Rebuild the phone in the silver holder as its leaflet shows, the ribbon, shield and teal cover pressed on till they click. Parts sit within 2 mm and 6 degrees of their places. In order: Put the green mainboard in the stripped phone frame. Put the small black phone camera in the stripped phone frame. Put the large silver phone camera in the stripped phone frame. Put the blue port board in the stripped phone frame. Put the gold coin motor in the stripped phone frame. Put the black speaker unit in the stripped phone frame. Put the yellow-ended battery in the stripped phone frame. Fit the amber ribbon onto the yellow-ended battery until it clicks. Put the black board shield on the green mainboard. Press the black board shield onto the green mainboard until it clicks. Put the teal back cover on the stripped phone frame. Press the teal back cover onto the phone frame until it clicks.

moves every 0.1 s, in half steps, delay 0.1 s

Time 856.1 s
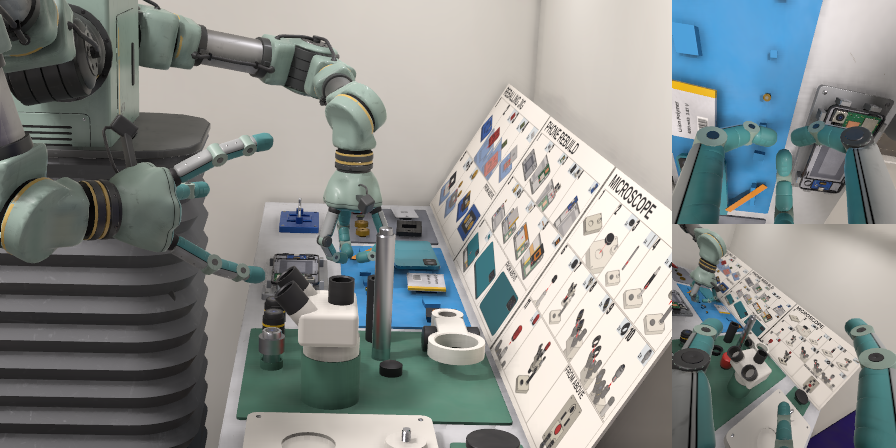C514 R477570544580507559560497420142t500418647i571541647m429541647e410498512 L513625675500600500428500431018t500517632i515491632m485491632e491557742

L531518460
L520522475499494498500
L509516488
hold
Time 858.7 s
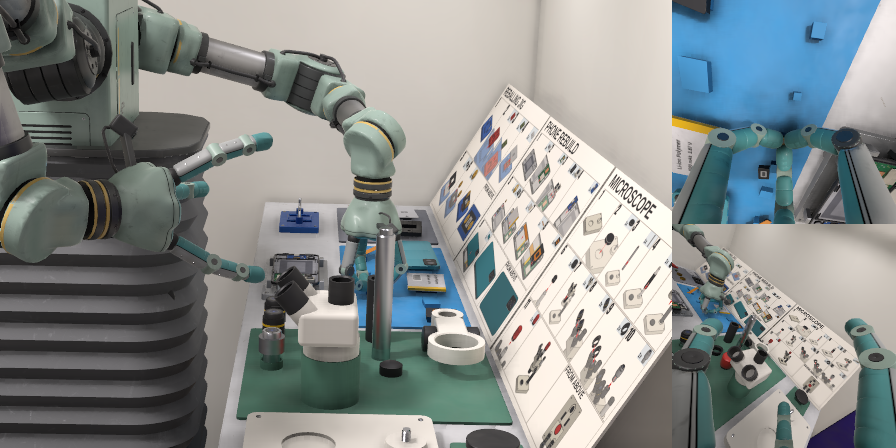C514 R477570544580507559560497420142t500418647i571541647m429541647e410498512 L518634670500600500431500428004t500510632i509495633m491495633e493563735

Lt500497498
Li495502496m505503496
Lt500496497i494503496m506503496
L498498501i493503495
L498494501
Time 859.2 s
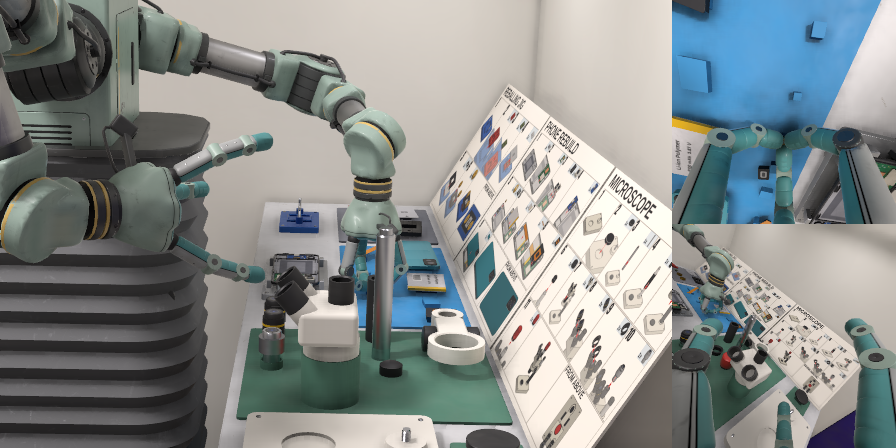C514 R477570544580507559560497420142t500418647i571541647m429541647e410498512 L518634670500600500431500428004t500510632i509495632m491495632e493563735

L498488501
L498482501t500495497m507504495
L499476503
L499472503
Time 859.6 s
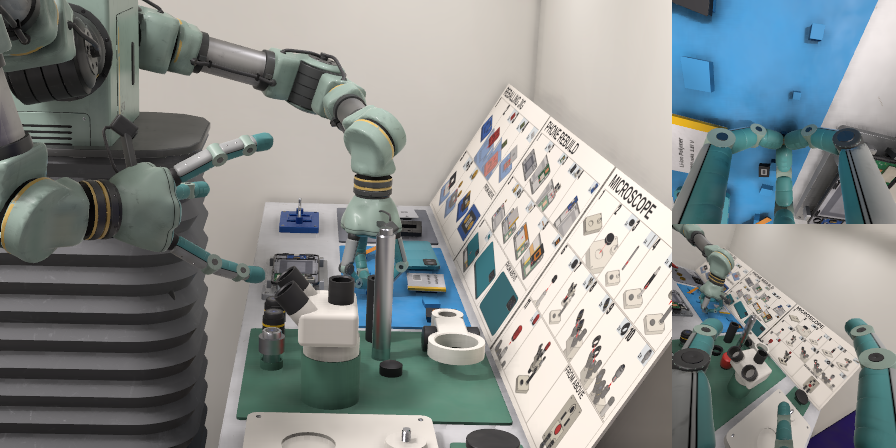C514 R477570544580507559560497420142t500418647i571541647m429541647e410498512 L518632670500600500431500428004t500510632i509495632m491495632e493561735

L498474501
hold
hold
hold
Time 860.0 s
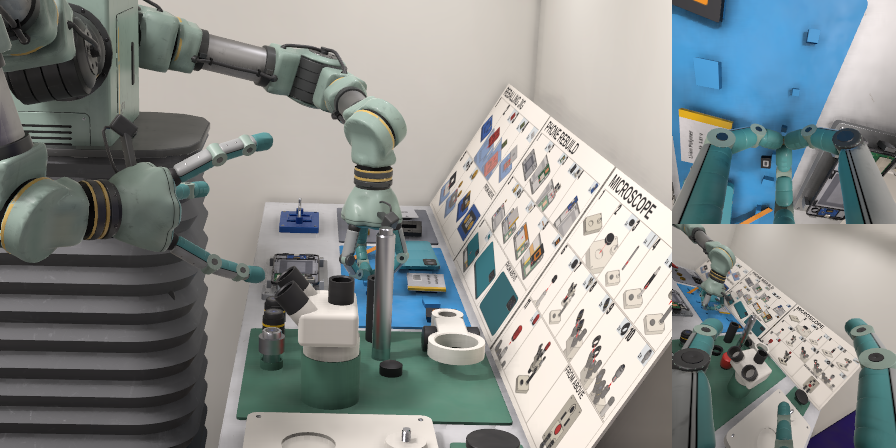C514 R477570544580507559560497420142t500418647i571541647m429541647e410498512 L518629670500600500431500428004t500510632i509495632m491495632e493559735

hold
L492486511
L486476519
L474472540
L460476556
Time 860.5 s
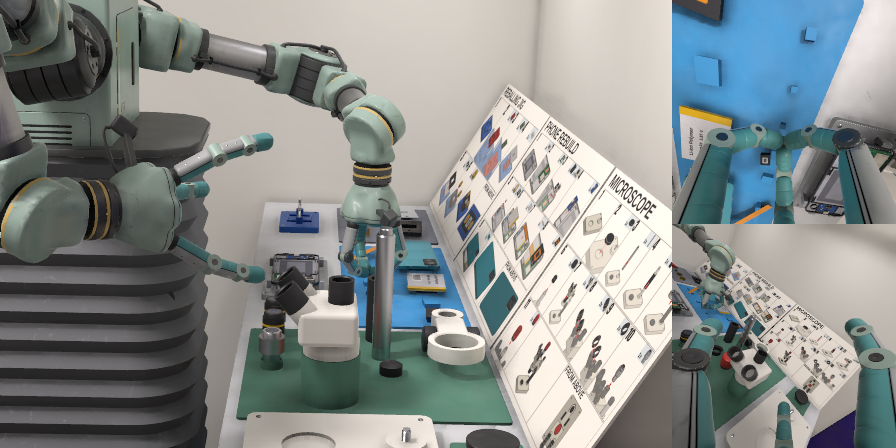C514 R477570544580507559560497420142t500418647i571541647m429541647e410498512 L517627671500600500431500428004t500510632i509495632m491495632e493558738

L448486576
L439492588
L434496596
L431498595e439498593
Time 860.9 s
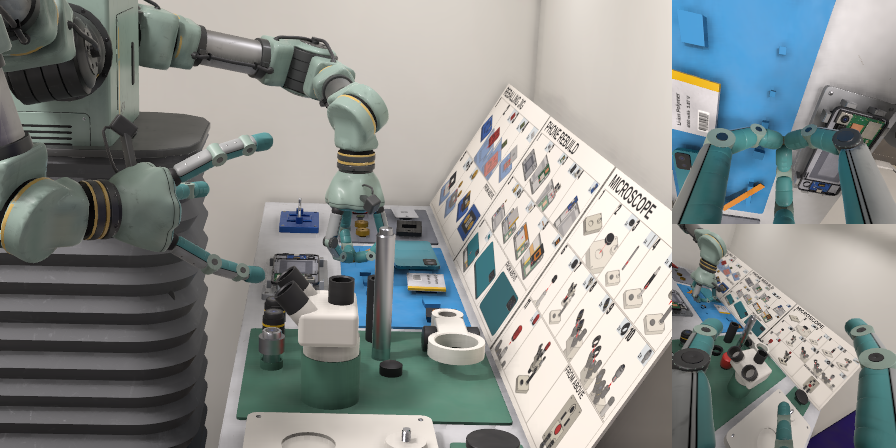C514 R477570544580507559560497420142t500418647i571541647m429541647e410498512 L509625683500600500431500428004t500509632i509495632m491495632e486556751

L436498590e437502585
L442500582e440500574
L453504567
L460512556
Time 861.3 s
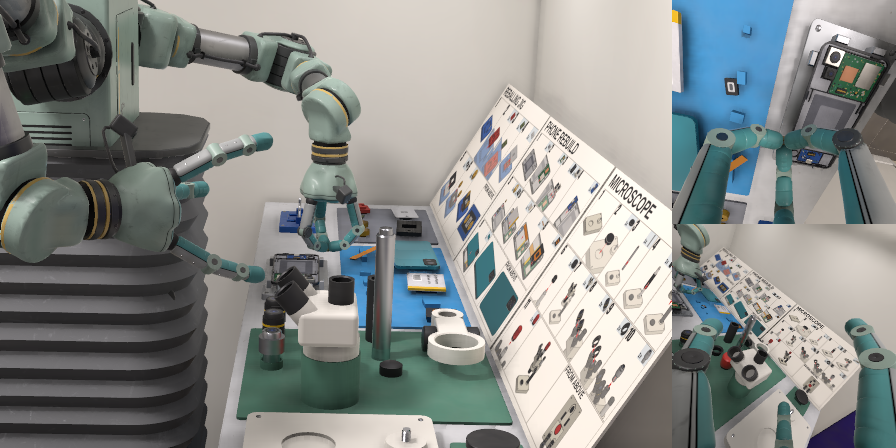C514 R477570544580507559560497420142t500418647i571541647m429541647e410498512 L498625698500600500431500428004t500509632i509495632m491495632e476556764

L471518539
L482520526
L490514515502500499500
hold
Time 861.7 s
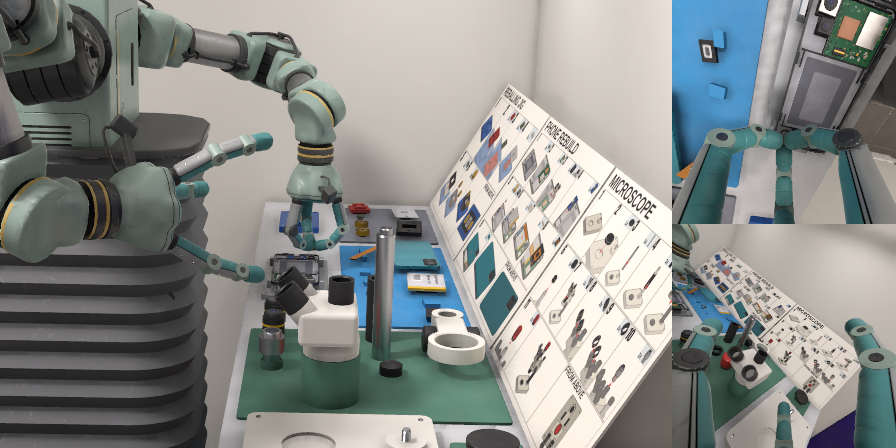C514 R477570544580507559560497420142t500418647i571541647m429541647e410498512 L495628703500600500431500428004t500509632i509495632m491495632e472557768

L496502502
hold
hold
hold
L498502501
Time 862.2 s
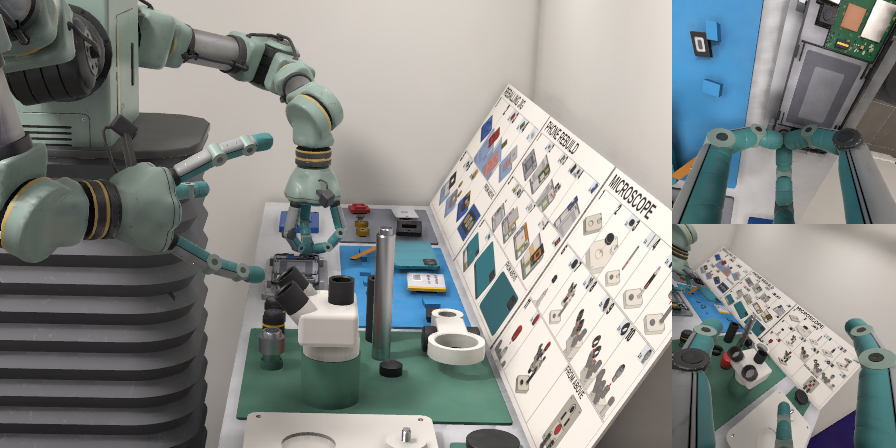C514 R477570544580507559560497420142t500418647i571541647m429541647e410498512 L495629703500600500431500428004t500509632i509495632m491495632e472557768

L500506500
L500508500
L498508501
L498506501
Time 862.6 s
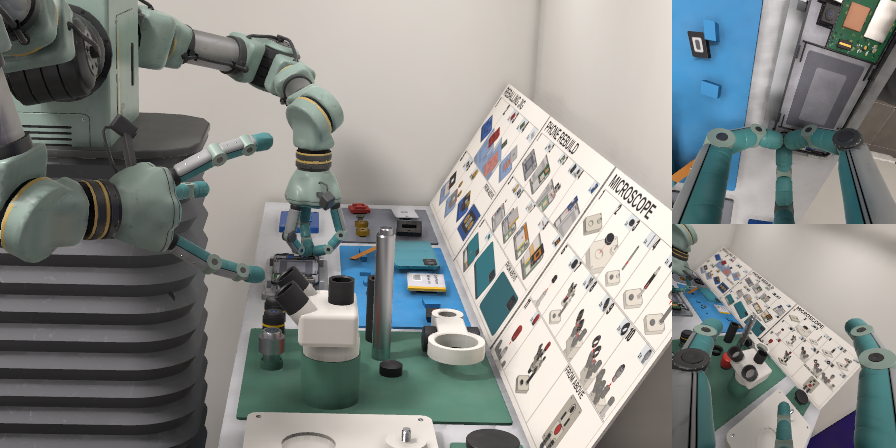C514 R477570544580507559560497420142t500418647i571541647m429541647e410498512 L495630703500600501431500428004t500509632i509495632m491495632e472558768

L498504501497500499500
L498502501
hold
L498498501500500500500
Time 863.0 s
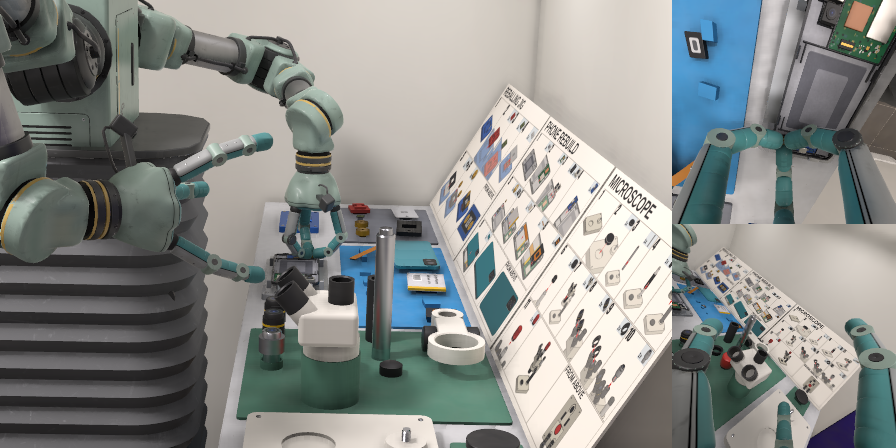C514 R477570544580507559560497420142t500418647i571541647m429541647e410498512 L495631703500600500431500428004t500509632i509495632m491495632e471558768

L498498501
hold
hold
Lt500498499i496502498m503502498
Lt500500501i499500500m501500500
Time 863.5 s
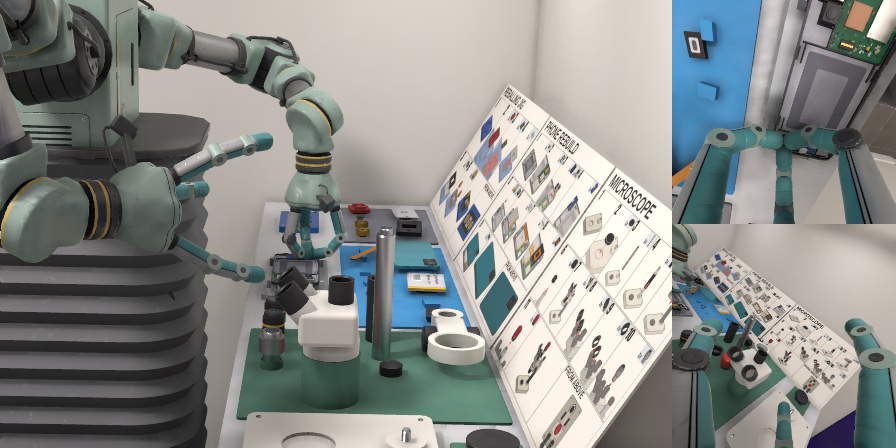C514 R477570544580507559560497420142t500418647i571541647m429541647e410498512 L495631703500600500431500428004t500510632i509495632m491495632e471558768

Lt500502500i501499500m499499500
Lt500503500i503498500m497498500
Lt500505500i504498500m496498500
Lt500505500i504498500m496498500
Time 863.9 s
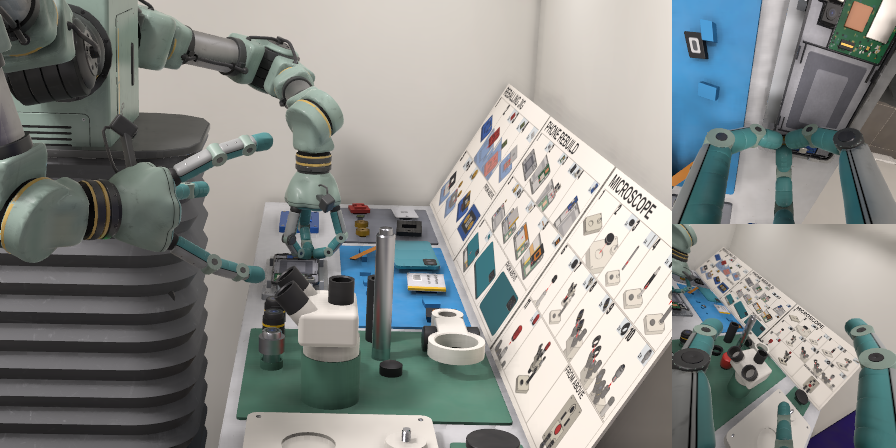C514 R477570544580507559560497420142t500418647i571541647m429541647e410498512 L495631703500600500431500428008t500512632i510494632m489494632e471558768

Li503498500
hold
hold
Li501500500
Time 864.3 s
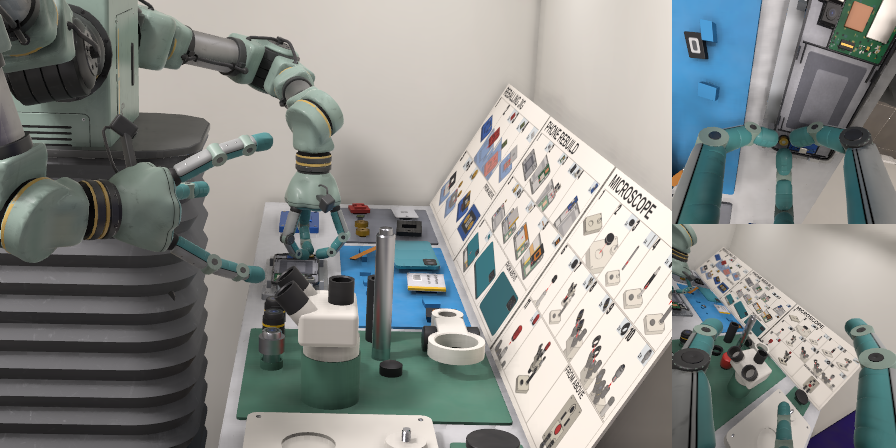C514 R477570544580507559560497420142t500418647i571541647m429541647e410498512 L495631703500600500431500428016t500516632i514492632m486492632e471558768

L499496503
L497490504
L497484504
L498478501
L498474501
L498470501
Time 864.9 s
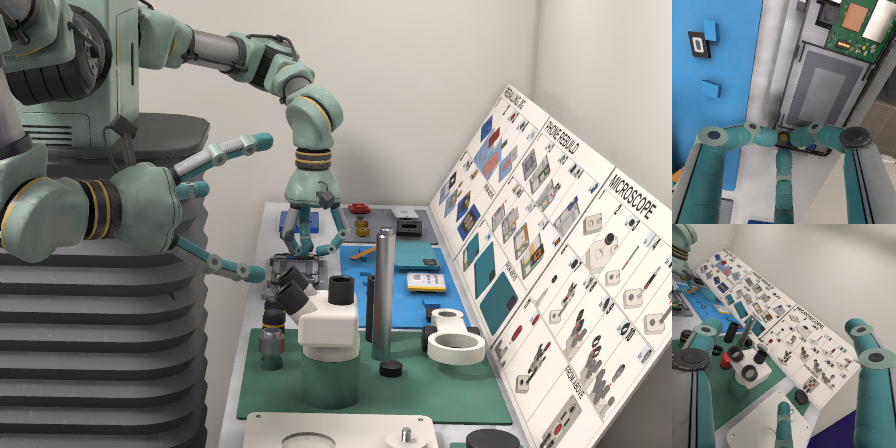C514 R477570544580507559560497420142t500418647i571541647m429541647e410498512 L495629703500600500431500428016t500516632i514492632m486492632e471557768

L498474501
L498480501
hold
hold
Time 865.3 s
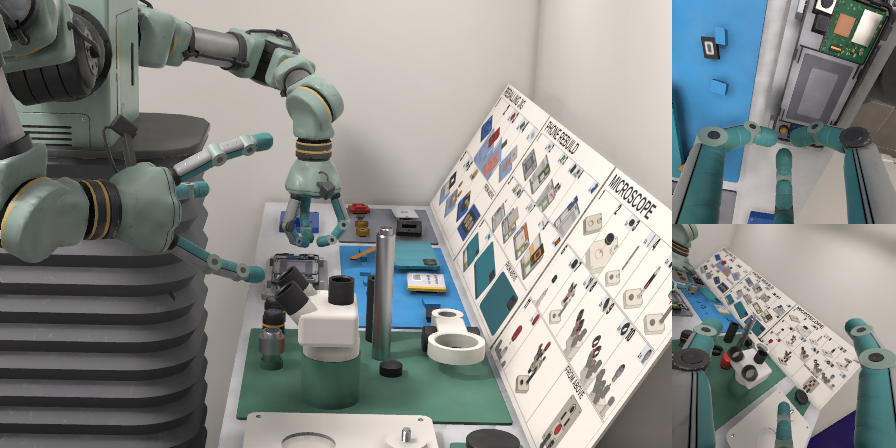C514 R477570544580507559560497420142t500418647i571541647m429541647e410498512 L495625703500600500431500428016t500516632i514492632m486492632e472555768

hold
hold
L511498494500490500500t500506500i505497500m495497500
L524498485500480500500
L535500476500468500500
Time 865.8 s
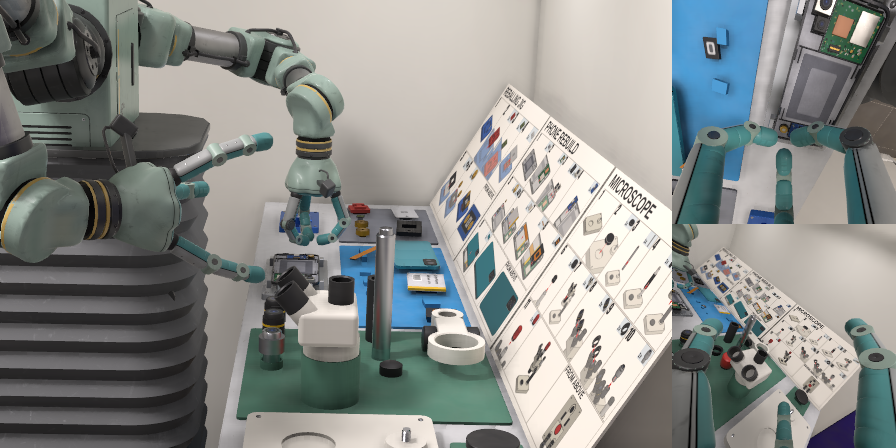C514 R477570544580507559560497420142t500418647i571541647m429541647e410498512 L496625702500600500434500425024t500520632i517490632m483490632e473555767

L541500471500460500500
L543498470500454500500
L543498470500452500500
L544496471499450498500
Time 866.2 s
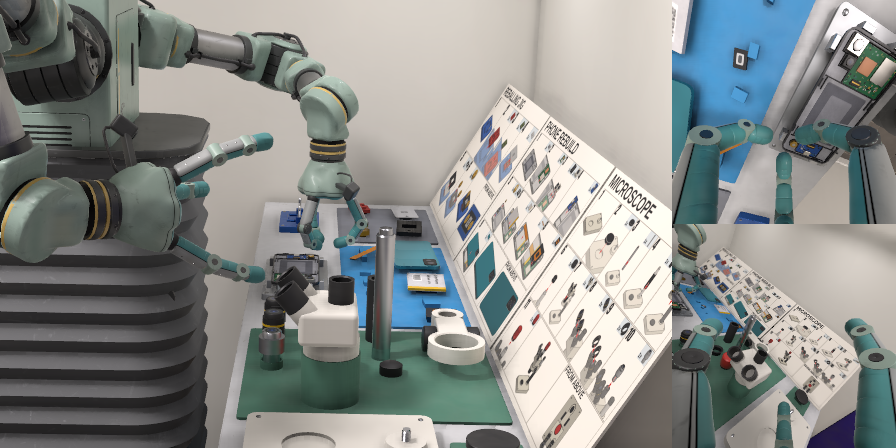C514 R477570544580507559560497420142t500418647i571541647m429541647e410498512 L502625698500600500450500413028t500522632i519489632m481489632e477557762

L542498472499450498500
L544498471500450500500
L543498470500452500500
L544498471500452500500
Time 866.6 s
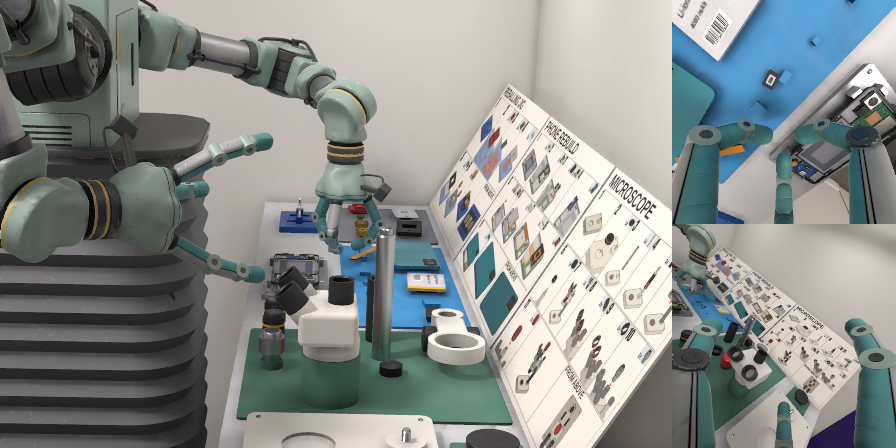C514 R477570544580507559560497420142t500418647i571541647m429541647e410498512 L510625693500600500479500402028t500522632i519489632m481489632e482560756

L544498471500450500500
L542504472499450498500
L540508473499452498500
L531516478502460499500
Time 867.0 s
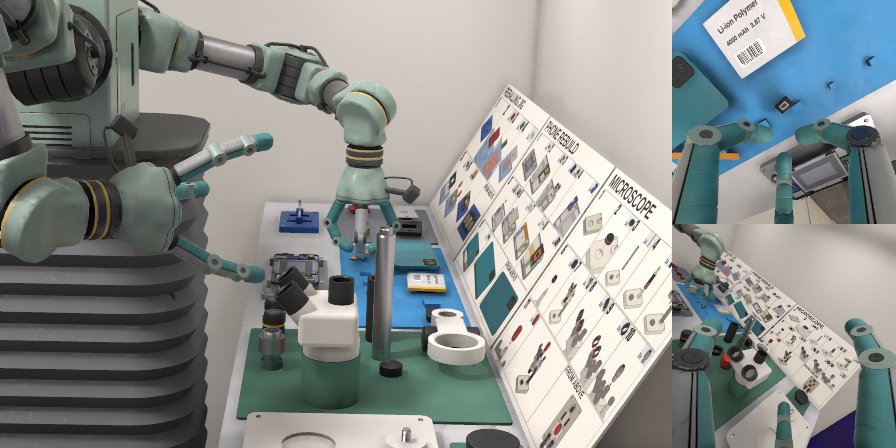C514 R477570544580507559560497420142t500418647i571541647m429541647e410498512 L517626688500600500503500400028t500522632i519489632m481489632e485562750

L522520486502470499500
L511516491500482500500
hold
hold
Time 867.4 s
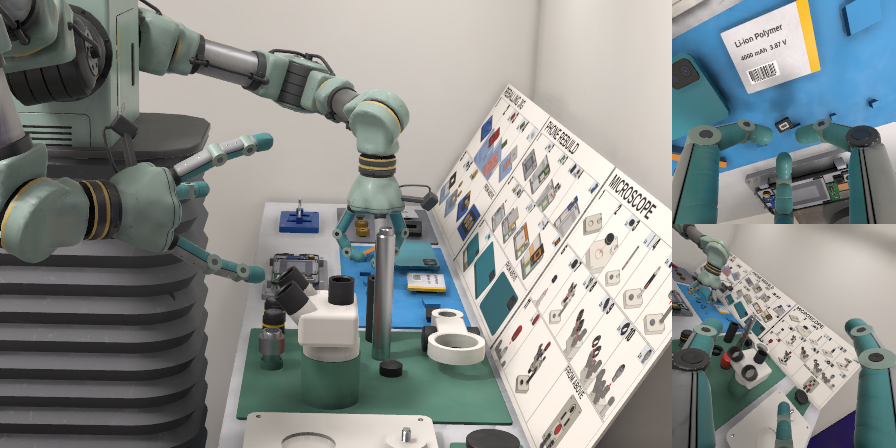C514 R477570544580507559560497420142t500418647i571541647m429541647e410498512 L521629686499600500519500402028t500522632i519489632m481489632e486564747

hold
hold
L498504501501500497500
L498510501
L497520499e494522494
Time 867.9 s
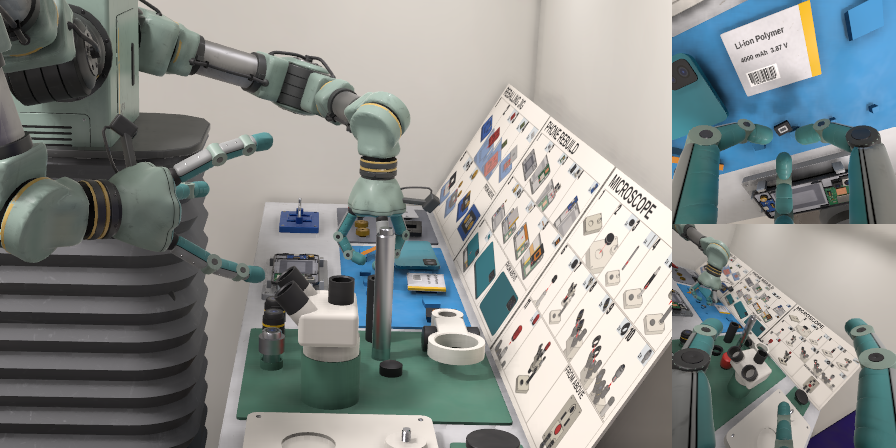C514 R477570544580507559560497420142t500418647i571541647m429541647e410498512 L521629686500600500520500402028t500522632i519489632m481489632e486565747

L498526501
L496528502500498500500
L497524504
L498518501
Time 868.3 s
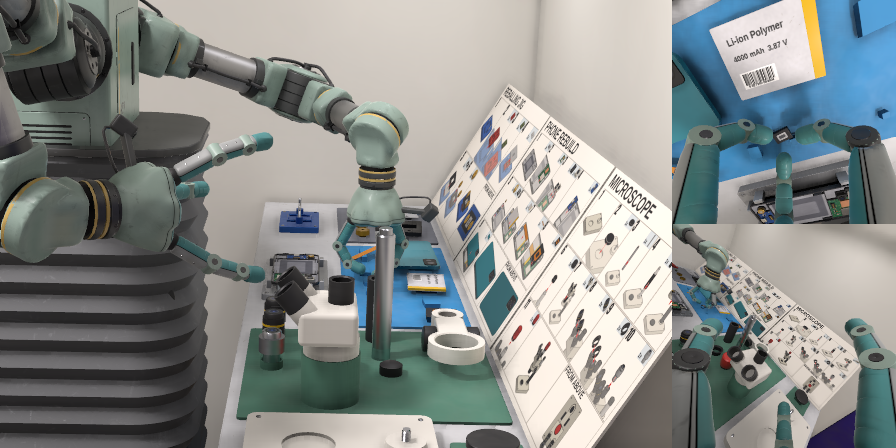C514 R477570544580507559560497420142t500418647i571541647m429541647e410498512 L521634686500600500520500402028t500522632i519489632m481489632e485569746

L498512501
L498506501
hold
hold
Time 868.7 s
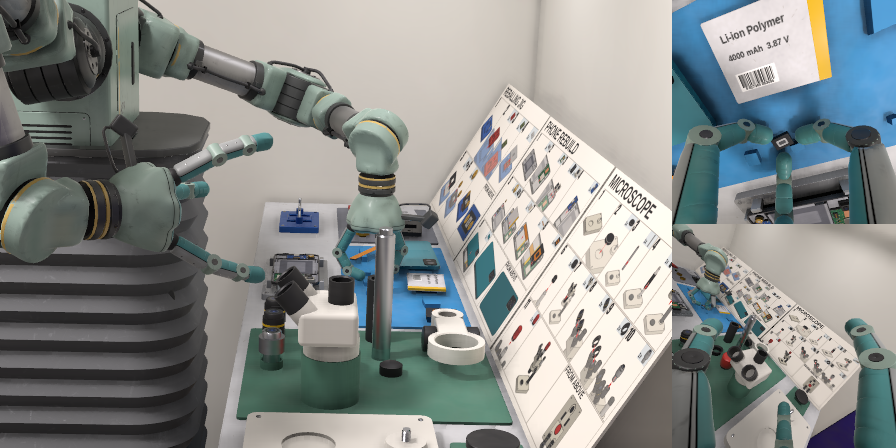C514 R477570544580507559560497420142t500418647i571541647m429541647e410498512 L521636686500600500520500402028t500522632i519489632m481489632e485570746

Lt500495500i496502500m503502500
Lt500494500m504502500
Li496502500m504502500
Lt500496500i496502500m504502500
Lt500497500i496502500m504502500
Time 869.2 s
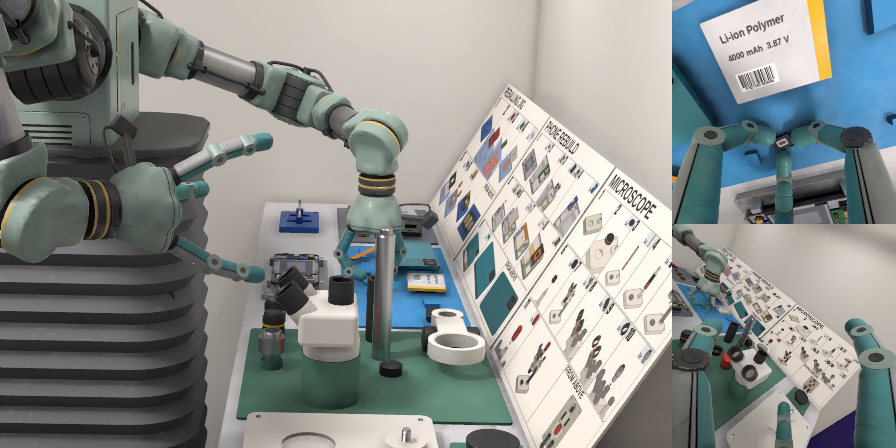C514 R477570544580507559560497420142t500418647i571541647m429541647e410498512 L521636686500600500520500402019t500516632i515491633m485491632e485570746

Lt500497500i496503500m504502500
Lt500501500i499501500m501500500
Lt500499498i496502496m504502496
Lt500496497i492504494m508504494
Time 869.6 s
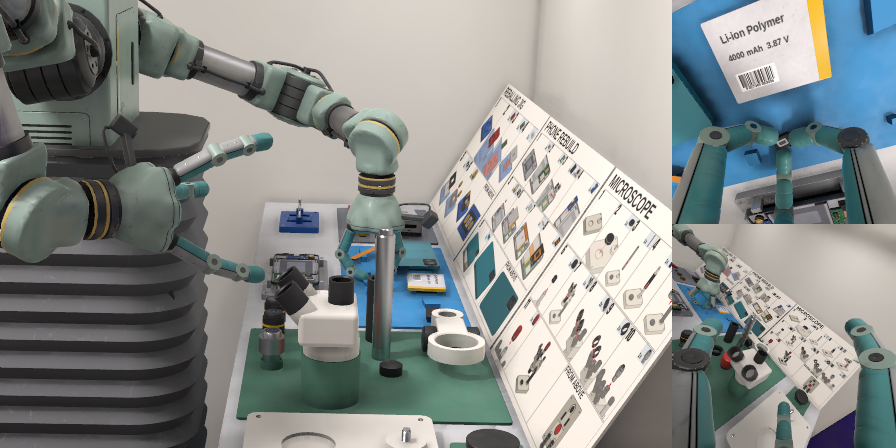C514 R477570544580507559560497420142t500418647i571541647m429541647e410498512 L521636686500600500520500402015t500515632i514493633m486492633e485570746

Lt500494496i490505493m509505493
hold
L498494501i490504494m510504494
L498490501t500497498i490503494
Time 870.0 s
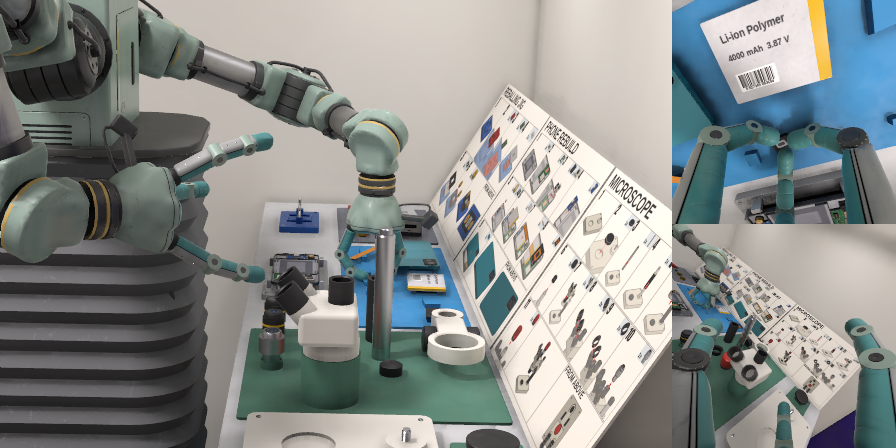C514 R477570544580507559560497420142t500418647i571541647m429541647e410498512 L521636686500600500520500402013t500512630i514494632m486494632e485570746

L498484501t500498499
L498478501
L498474501m511502494
L498472501
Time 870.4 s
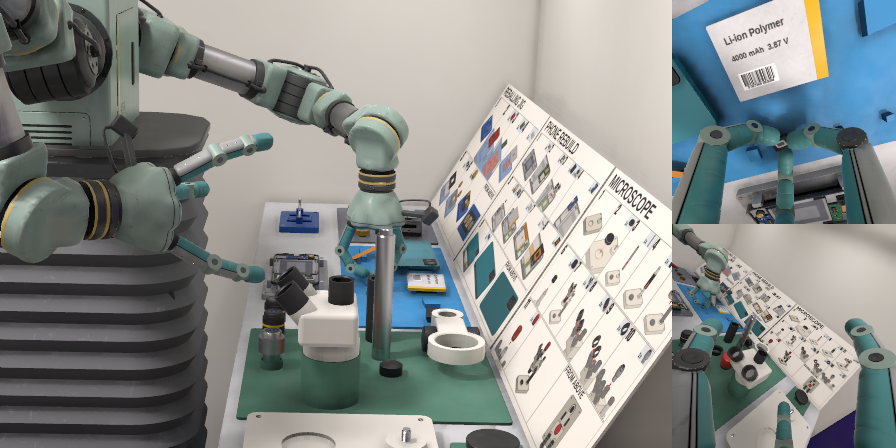C514 R477570544580507559560497420142t500418647i571541647m429541647e410498512 L521633685500600500520500402013t500512630i514494632m486494632e485568746

hold
Li489502493
hold
L499496503
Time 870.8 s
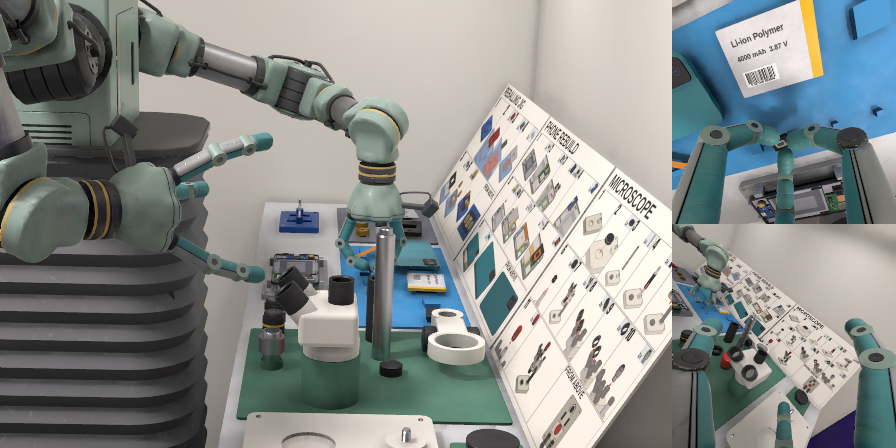C514 R477570544580507559560497420142t500418647i571541647m429541647e410498512 L521631685500600500520500402013t500512630i514494632m486494632e486567746

Lm511502493
hold
L496494502
L491484505500502500500t500499500i488501493m512502493
L482470508
L462466519500506500500m512501493
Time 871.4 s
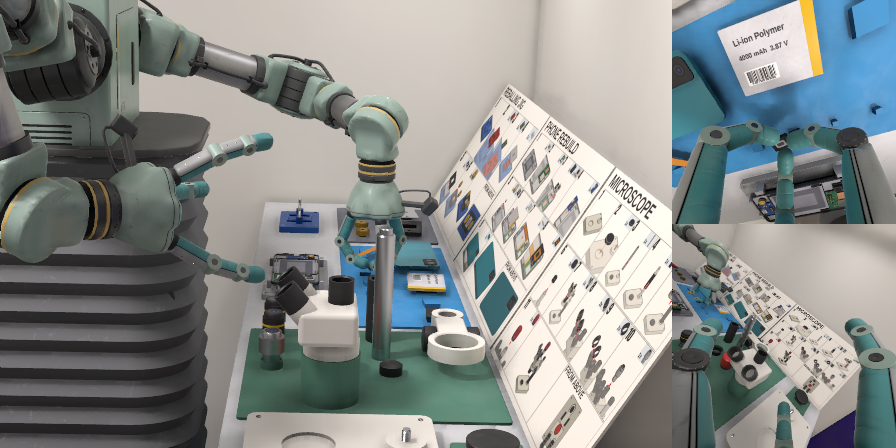C514 R477570544580507559560497420142t500418647i571541647m429541647e410498512 L520629686500600500520500402013t500512631i514494632m486494632e486565747

L440468528500508500500
L416478537498510501500
L399486544498512501500
L390494549498512501500
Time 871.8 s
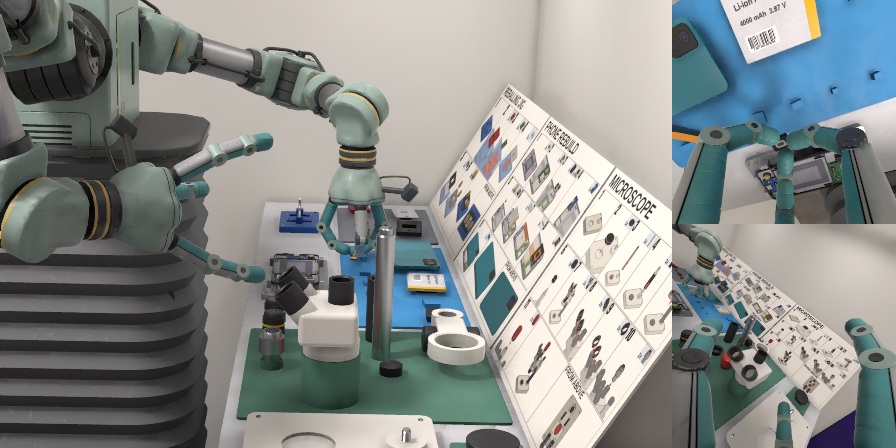C514 R477570544580507559560497420142t500418647i571541647m429541647e410498512 L509625691501600500515500401013t500512631i514494633m486494632e481563755

L388496550500512500500
L396498548500510500500
L407500542501510502500
L419506535499508503500
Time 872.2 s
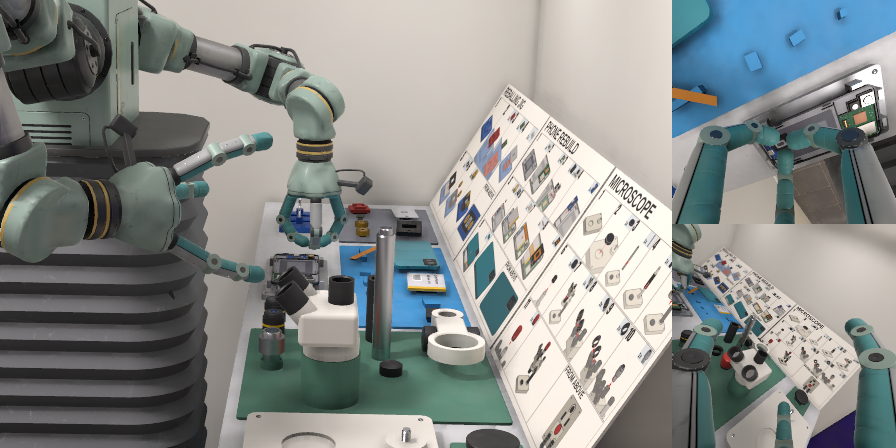C514 R477570544580507559560497420142t500418647i571541647m429541647e410498512 L492625698501600500509500400013t500512631i514494633m486494632e472563765

L434510529499508503500t500500501
L454516521i488500493m512500493
L471518514
L484516509
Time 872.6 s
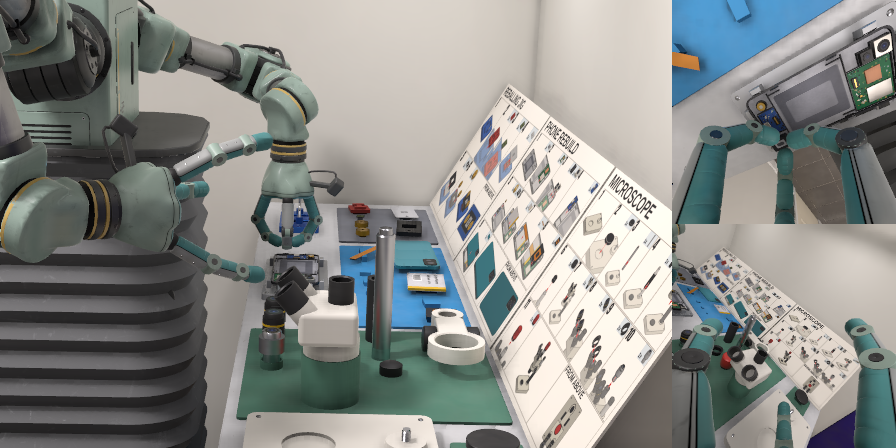C514 R477570544580507559560497420142t500418647i571541647m429541647e410498512 L483628702500600499505499400013t500512632i514494633m486493632e467564770

Lt500497497i490503494m509504494
Lm509505494
hold
hold
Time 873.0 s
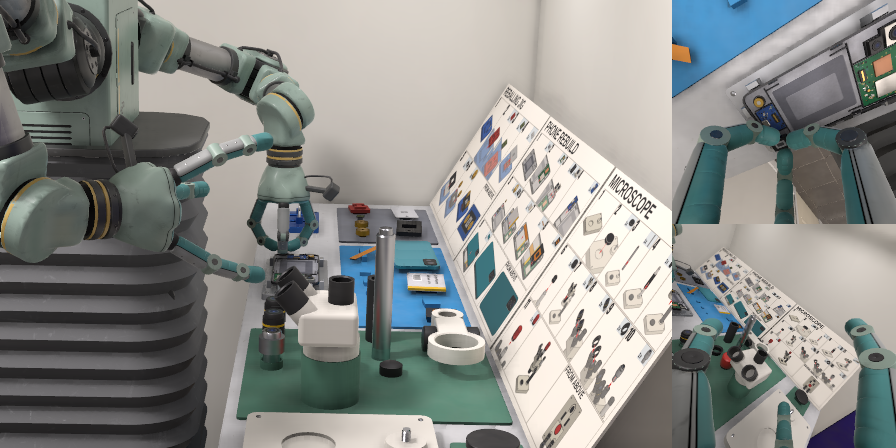C514 R477570544580507559560497420142t500418647i571541647m429541647e410498512 L483629702500600500505500400012t500512631i514494632m485494632e466564770

L497504499502498499500i491503494m510503494
L497508499502496499500
L497512499
L500510500
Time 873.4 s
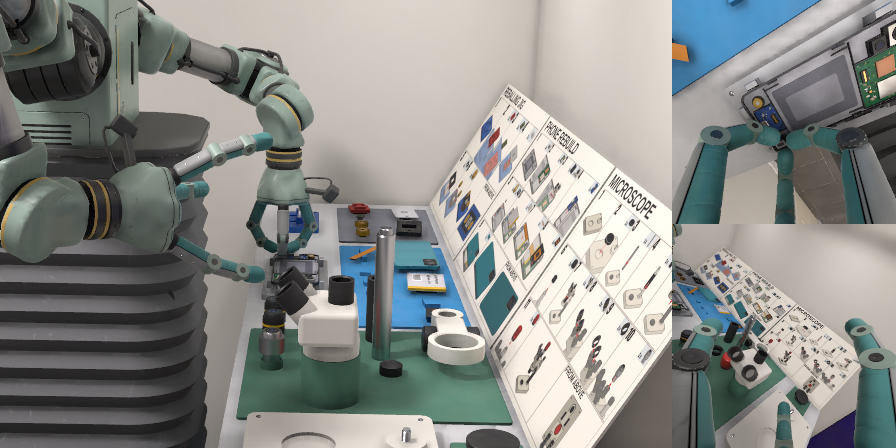C514 R477570544580507559560497420142t500418647i571541647m429541647e410498512 L482630702500600500507500400012t500512631i514494632m485493632e466565770

L500506500m511503494
L498504501t500498499
hold
L498500501
